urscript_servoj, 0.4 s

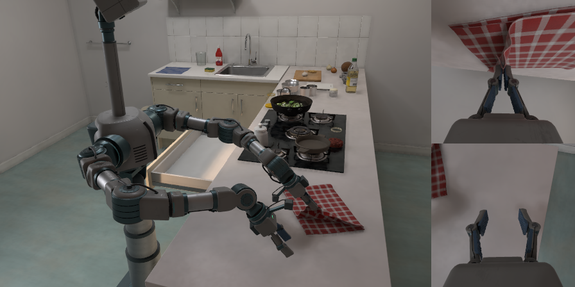R joints 97 42 -100 78 -102 50 -152, 711 -248 1045, 60 16 -79, 25 -97 0, 60. L joints 86 6 -96 49 -127 63 -110, 759 83 980, 62 16 -77, -27 96 -1, 3. Torso joints 398. Base. Camera 823 -1125 1792, -32 85 -42, 94 34 -4
servoj([1.6860, 0.7283, -1.7422, 1.3581, -1.7770, 0.8640, -2.6566]) # right
rq_move(95) # right
servoj([1.5079, 0.1098, -1.6695, 0.8535, -2.2157, 1.1066, -1.9197]) # left
rq_move(248) # left
set_torso([0.398])
set_base([0.000, 0.000, 0.0000])

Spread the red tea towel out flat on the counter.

servoj([1.6852, 0.7298, -1.7417, 1.3575, -1.7752, 0.8631, -2.6588]) # right
servoj([1.5011, 0.2209, -1.7052, 0.9301, -2.2756, 1.1353, -1.7892]) # left
rq_move(241) # left
set_base([0.000, 0.000, 0.0001])
